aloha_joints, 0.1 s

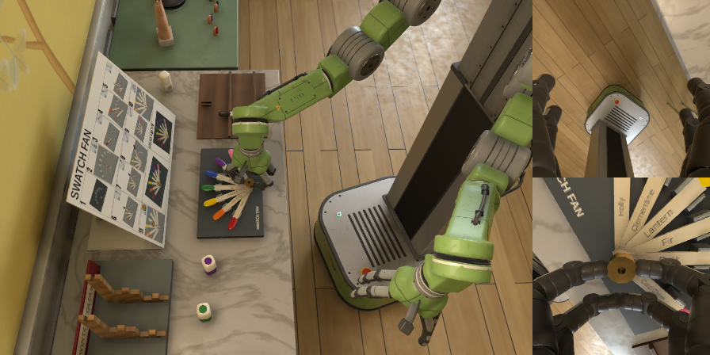R joints -17 4 39 48 144 112 -160, 521 -61 835, 0 0 -100, 78 -63 0, 20, tips 18 -17 131, 18 19 130, -18 4 131, -18 -7 130. L joints 38 -36 82 72 64 -144 150, 386 397 1014, 16 -2 -99, 61 -79 12, 126, tips 18 74 147, 18 -74 147, -18 -74 147, -18 74 147. Torso joints 794. Base. Camera 704 535 1898, -18 -48 -86, -95 32 2
[0.658, -0.633, 1.431, 1.258, 1.115, -2.508, 2.619, 1.00, 0.018, 0.074, 0.147, 0.018, -0.074, 0.147, -0.018, -0.074, 0.147, -0.018, 0.074, 0.147, -0.301, 0.074, 0.686, 0.836, 2.506, 1.949, -2.794, 0.16, 0.018, -0.017, 0.131, 0.018, 0.019, 0.130, -0.018, 0.004, 0.131, -0.018, -0.007, 0.130, 0.794, 0.000, 0.000, 0.000]

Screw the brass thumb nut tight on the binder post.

[0.658, -0.633, 1.431, 1.258, 1.115, -2.508, 2.619, 1.00, 0.018, 0.074, 0.147, 0.018, -0.074, 0.147, -0.018, -0.074, 0.147, -0.018, 0.074, 0.147, -0.303, 0.077, 0.683, 0.838, 2.504, 1.952, -2.760, 0.04, 0.018, -0.009, 0.127, 0.018, 0.008, 0.125, -0.018, -0.005, 0.124, -0.018, 0.004, 0.124, 0.794, 0.000, 0.000, 0.000]
